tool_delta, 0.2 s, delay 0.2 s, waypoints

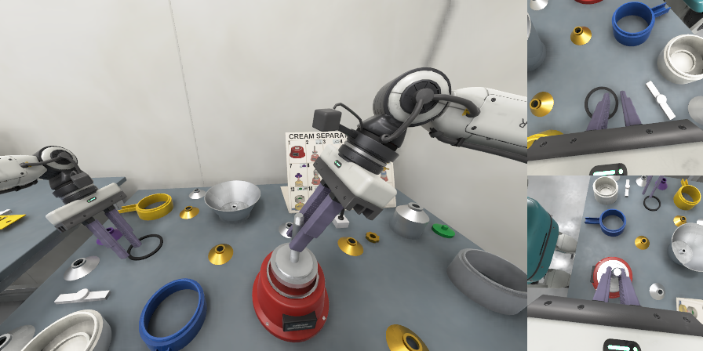R 60 249 231, -45 89 -2, -5 0 100, 17. L -355 386 322, 43 89 -14, -30 0 -95, 26. Base. Camera 1208, 0 46 89, 100 0 0

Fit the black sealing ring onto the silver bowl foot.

R495500509499501501491 L488502521500500500500 B500500500
